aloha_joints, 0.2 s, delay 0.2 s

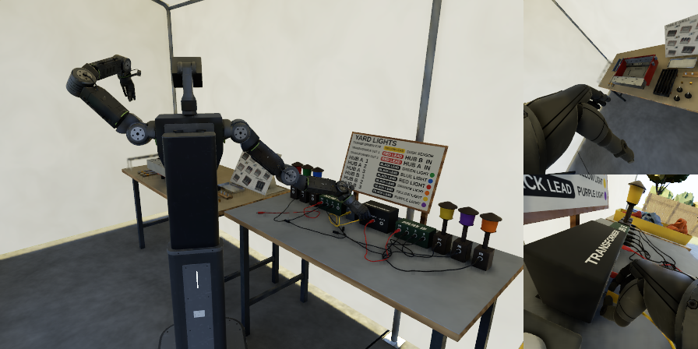R joints 1 41 79 36 -34 -46 98, 56 -831 861, 16 -39 -90, -89 -46 4, 4, tips 14 26 90, 15 47 92, 6 38 53, -9 36 47, -18 35 43. L joints -8 131 35 97 116 -70 30, 479 305 1435, 0 0 -100, -100 0 0, 81, tips 13 10 103, 18 -89 104, 3 -90 105, -11 -90 102, -24 -88 86. Torso joints 861. Base. Camera -1462 -54 1570, 95 -16 -28, -16 -99 0
[-0.148, 2.282, 0.602, 1.697, 2.032, -1.222, 0.515, 1.00, 0.013, 0.010, 0.103, 0.018, -0.089, 0.104, 0.003, -0.090, 0.105, -0.011, -0.090, 0.102, -0.024, -0.088, 0.086, 0.014, 0.712, 1.383, 0.629, -0.593, -0.810, 1.706, 0.04, 0.014, 0.026, 0.090, 0.015, 0.047, 0.092, 0.006, 0.038, 0.053, -0.009, 0.036, 0.047, -0.018, 0.035, 0.043, 0.861, 0.000, 0.000, 0.000]

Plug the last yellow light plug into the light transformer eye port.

[-0.148, 2.282, 0.602, 1.697, 2.032, -1.222, 0.515, 1.00, 0.013, 0.010, 0.103, 0.018, -0.089, 0.104, 0.003, -0.090, 0.105, -0.011, -0.090, 0.102, -0.024, -0.088, 0.086, 0.010, 0.703, 1.387, 0.649, -0.586, -0.816, 1.695, 0.01, 0.014, 0.027, 0.090, 0.015, 0.047, 0.091, 0.006, 0.038, 0.053, -0.009, 0.036, 0.047, -0.018, 0.035, 0.043, 0.861, 0.000, 0.000, 0.001]
